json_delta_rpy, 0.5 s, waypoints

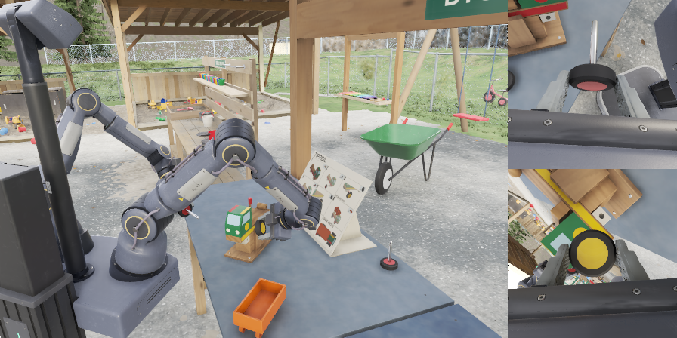R 326 -435 153, 37 76 -54, -66 -19 -72, 54. L 357 -120 173, -32 -60 -73, -89 45 2, 55. Base. Camera -657 -802 715, 88 35 -32, 36 -93 -4

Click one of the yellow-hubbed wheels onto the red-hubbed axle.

{"right": {"position": {"x": 28.7, "y": 16.4, "z": -70.7}, "rotation": {"roll": 12.6, "pitch": 10.4, "yaw": -5.9}, "grip": 0.40}, "left": {"position": {"x": 16.1, "y": -61.9, "z": -48.7}, "rotation": {"roll": -2.3, "pitch": 4.0, "yaw": 17.5}, "grip": 0.41}, "base": {"forward": 0.0, "left": -0.1, "turn_left": 0.0}}
